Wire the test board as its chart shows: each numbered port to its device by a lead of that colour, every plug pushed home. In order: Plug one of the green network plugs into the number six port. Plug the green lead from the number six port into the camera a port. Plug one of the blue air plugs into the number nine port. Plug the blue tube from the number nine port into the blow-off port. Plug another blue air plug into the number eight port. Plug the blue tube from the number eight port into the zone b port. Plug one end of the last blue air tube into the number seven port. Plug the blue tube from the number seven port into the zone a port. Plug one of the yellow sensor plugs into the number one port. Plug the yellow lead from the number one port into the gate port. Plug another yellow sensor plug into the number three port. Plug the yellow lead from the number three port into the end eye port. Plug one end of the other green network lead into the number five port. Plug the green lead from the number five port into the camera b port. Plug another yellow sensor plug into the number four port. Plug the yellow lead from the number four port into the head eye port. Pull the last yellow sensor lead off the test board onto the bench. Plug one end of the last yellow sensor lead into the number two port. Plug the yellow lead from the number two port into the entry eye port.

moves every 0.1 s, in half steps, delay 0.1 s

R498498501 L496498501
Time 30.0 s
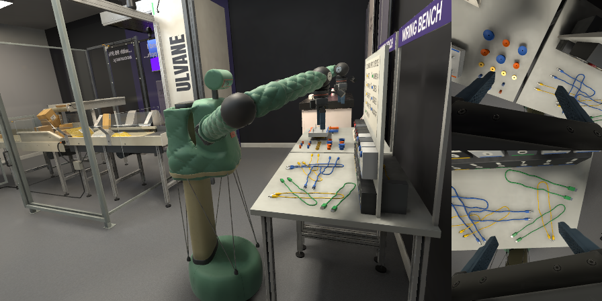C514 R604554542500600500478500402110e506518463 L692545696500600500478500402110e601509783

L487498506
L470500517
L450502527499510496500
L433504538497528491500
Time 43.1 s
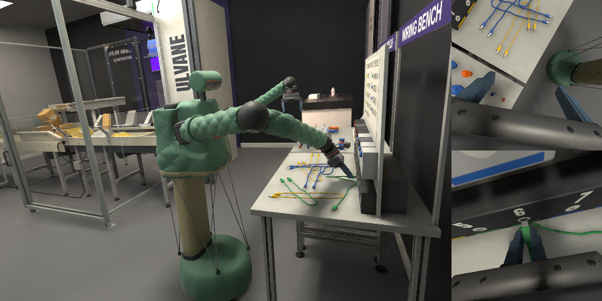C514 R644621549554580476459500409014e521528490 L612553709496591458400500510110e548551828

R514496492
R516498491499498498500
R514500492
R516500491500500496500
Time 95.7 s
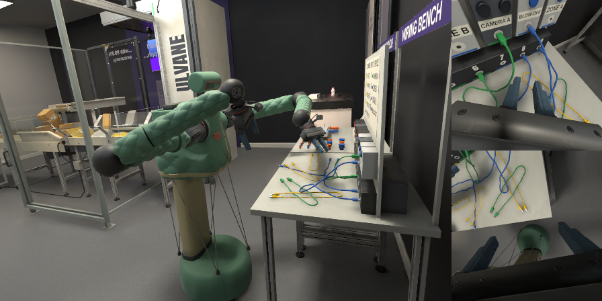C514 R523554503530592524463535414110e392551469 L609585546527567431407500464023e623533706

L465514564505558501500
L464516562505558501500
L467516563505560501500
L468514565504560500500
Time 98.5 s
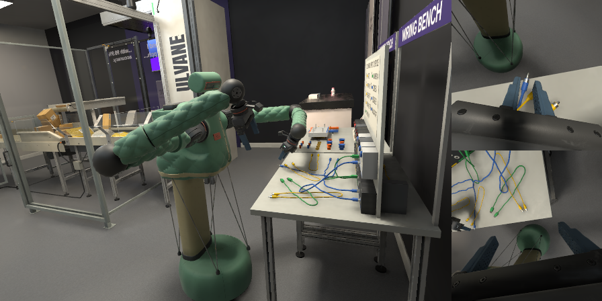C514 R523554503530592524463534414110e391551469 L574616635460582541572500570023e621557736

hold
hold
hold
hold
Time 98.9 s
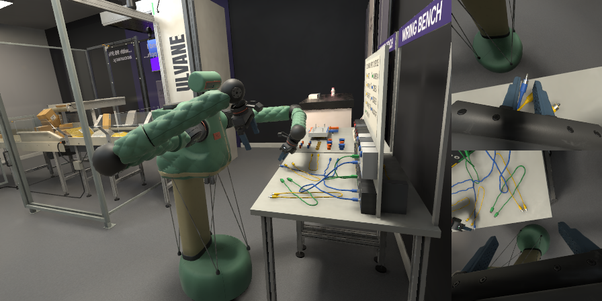C514 R523554503530592524463534414110e391550469 L574617636460582541571500570023e621557736

L496522505500508500497
L493546504500516500500
L495550503
L498534501
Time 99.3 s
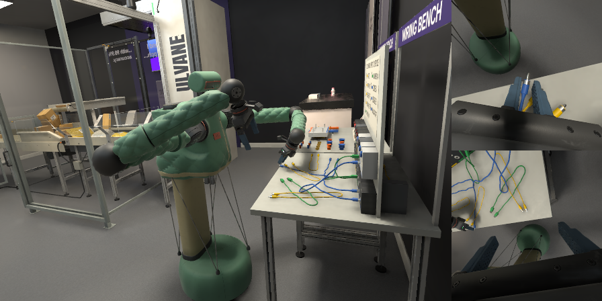C514 R523554503530592524463534414110e391550469 L573624636462582544576500565020e621560734

L499520503
L499510503
hold
L499500503
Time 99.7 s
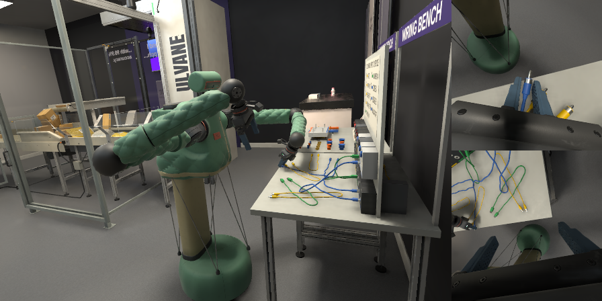C514 R523554503530592524463534414110e391550469 L573628636463582544576500565020e621564734

L499498503500502500479e502496487
hold
hold
hold
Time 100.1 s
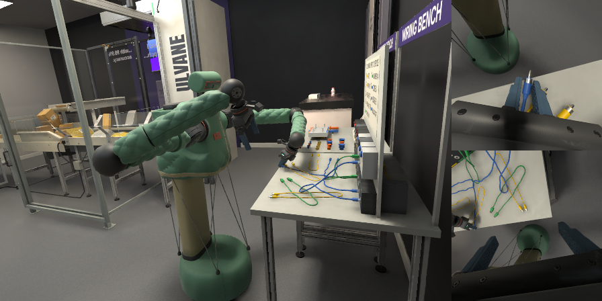C514 R523554503530592524463534414110e391551469 L573628636463582544577500564013e621563733

L499498503
hold
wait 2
L498478492
L497454479
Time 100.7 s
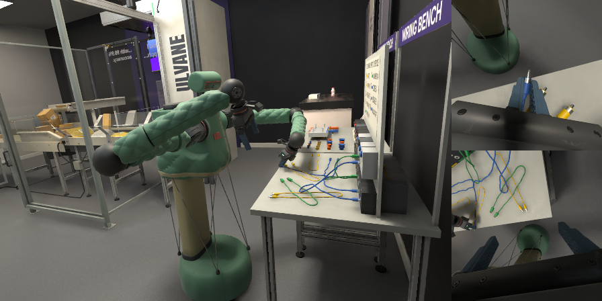C514 R523554503530592524463534414110e391551469 L573628636463582544577500564012e621562733

L498426460
L495410447500496500500e510458446
L494406441500482500500e509454451
L492416442500464500500e504462470
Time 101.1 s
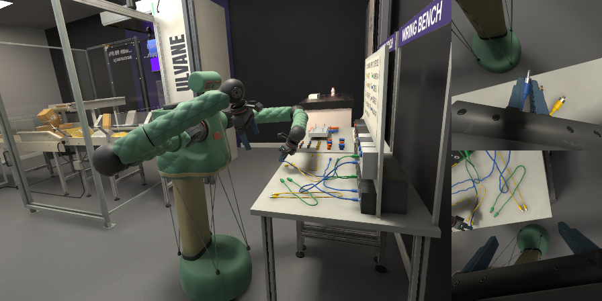C514 R523554503530592524463534414110e391550469 L573612627462582543575500566012e623554724

L493426444500448500500e501468486
L494432446498442501500e500474500
L495434447498440501500e498474501
L496436445500440500500e499474503
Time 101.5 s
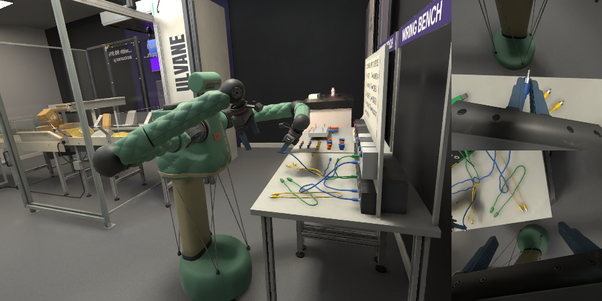C514 R523554503530592524463534414110e392551469 L572599616451582530551500586012e623548723

L497438442500440500500e498472497
L500436440497438499500e496466498
L503438441497438499500e497470502
L506438441500440500500e496464498
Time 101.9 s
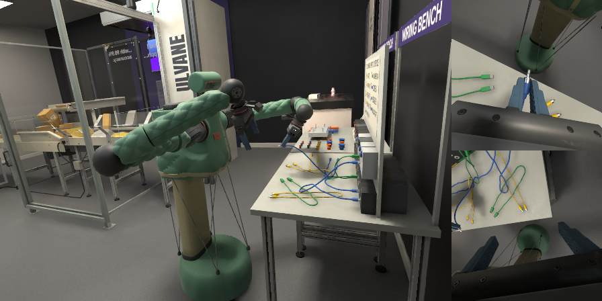C514 R523554503530592524463534414110e391551469 L571586603443582506510500599012e622541725

L507440440500440500500e496462493
L508440438499440498500e495458491
L512442436497440499500e493452488
L516444435499440498500
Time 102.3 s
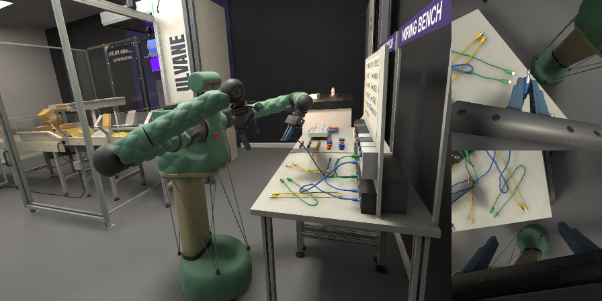C514 R523554503530592524463534414110e392551469 L573574590446582482467499594012e621532725

L522444434499438498500
L524448433499438498500e488438475
L528454436499440498500e485432470
L534456434499438498500e482426464
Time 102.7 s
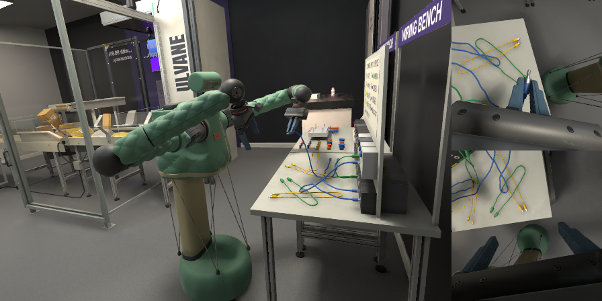C514 R523554503530592524463534414110e392551469 L577563576459583461431500572012e619520722

L540462433499438498500e479424459
L546470435500440500500e475424452
L553480440499440498500e473426449
L562488444501438497500e470428443
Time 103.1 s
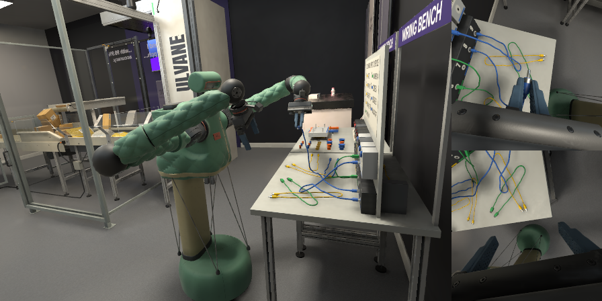C514 R523554503530592524463534414110e392551469 L585556561479583448407499536012e614503716

L568502454501440497500e469434442
L576514463501438497500e468438440
L576528480499440498500e470446443
L576538491502440499500e470452443
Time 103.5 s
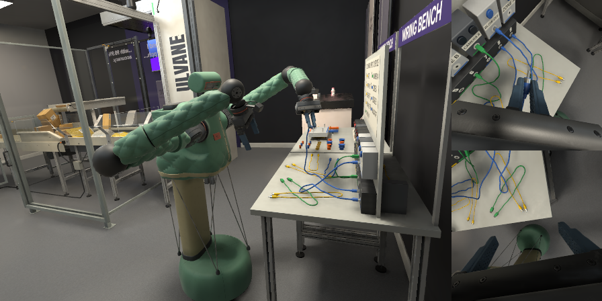C514 R523554503530592524463534414110e392551469 L599556550504583444400500493012e607488706

L572546500502440499500e471460438
L570550506501440497500e474468434
L569554511501438497500e478476430
L566556515502438499500e482488425
